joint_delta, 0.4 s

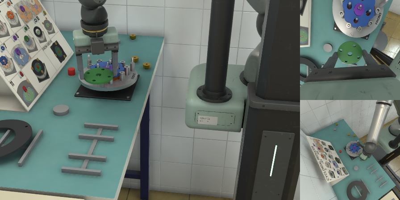R joints -61 36 49 113 -41 51 112, -14 463 113, 8 0 -100, 36 -93 3, 78. Torso joints 532. Camera -1028 182 614, 86 12 -49, 14 -99 1

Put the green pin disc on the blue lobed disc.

R654501543494517505304490
